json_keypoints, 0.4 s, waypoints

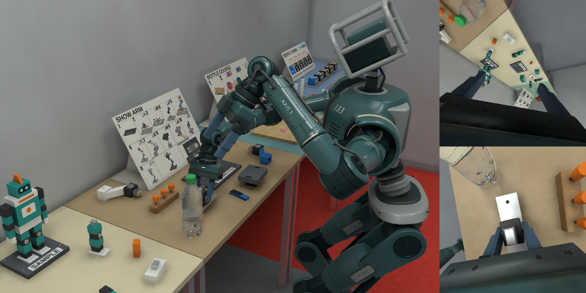R 549 117 49, 10 33 -94, 96 -28 0, 39. L 441 443 405, 52 24 -82, -42 91 0, 110. Base. Camera 245 1434 861, 16 -89 -42, -98 -18 0
{"right": {"points": [537.2, 77.4, 161.3, 520.2, 125.0, 48.5, 577.2, 108.7, 48.6]}, "left": {"points": [378.8, 413.9, 503.4, 414.1, 501.6, 405.0, 468.1, 383.4, 404.8]}, "base": [0.0, 0.0, 0.000]}

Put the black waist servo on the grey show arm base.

{"right": {"points": [543.4, -63.8, 193.2, 547.3, -20.7, 80.8, 566.3, -26.9, 80.9]}, "left": {"points": [378.7, 413.9, 503.5, 414.0, 501.6, 405.0, 468.0, 383.3, 404.9]}, "base": [-0.1, 0.0, 0.000]}
